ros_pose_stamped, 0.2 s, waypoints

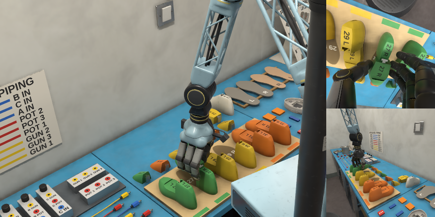R 512 143 95, 4 7 -100, -48 88 4, 45, tips 0 -33 176, 30 50 178, 0 35 180, -30 35 180. Camera -557 700 1067, 78 -33 -53, -44 -89 -9
pose: {position: {x: 0.5116, y: 0.1427, z: 0.0950}, orientation: {x: -0.245, y: 0.969, z: 0.028, w: 0.025}}
gripper: {position: 0.0454}
thumb: {thumb_x: 0.0000, thumb_y: -0.0335, thumb_z: 0.1756}
index: {index_x: 0.0303, index_y: 0.0503, index_z: 0.1781}
middle: {middle_x: 0.0000, middle_y: 0.0352, middle_z: 0.1799}
ring: {ring_x: -0.0303, ring_y: 0.0345, ring_z: 0.1798}

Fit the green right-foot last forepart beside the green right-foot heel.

pose: {position: {x: 0.5108, y: 0.1423, z: 0.0869}, orientation: {x: -0.245, y: 0.969, z: 0.028, w: 0.026}}
gripper: {position: 0.0309}
thumb: {thumb_x: 0.0000, thumb_y: -0.0221, thumb_z: 0.1724}
index: {index_x: 0.0303, index_y: 0.0504, index_z: 0.1780}
middle: {middle_x: 0.0000, middle_y: 0.0265, middle_z: 0.1783}
ring: {ring_x: -0.0303, ring_y: 0.0257, ring_z: 0.1781}
